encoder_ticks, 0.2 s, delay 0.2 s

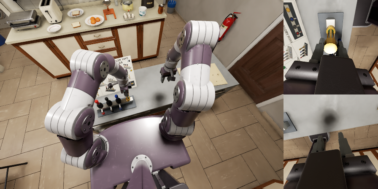R joints 20 16 31 102 1 31 -21, 393 -309 1076, 0 1 -100, 1 -100 -1, 40. L joints -30 30 31 91 1 28 -72, 400 -10 1020, 0 0 -100, -98 20 0, 35. Torso joints 856. Base. Camera 4 -19 1713, 45 -12 -89, -27 -96 0
2273,2229,2406,3203,2054,2403,1813,40,1705,2386,2397,3087,2054,2368,1231,35,856,0,0,2048

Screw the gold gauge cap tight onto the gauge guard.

2273,2229,2406,3203,2054,2404,1814,40,1705,2388,2398,3084,2052,2371,868,31,856,0,0,2048
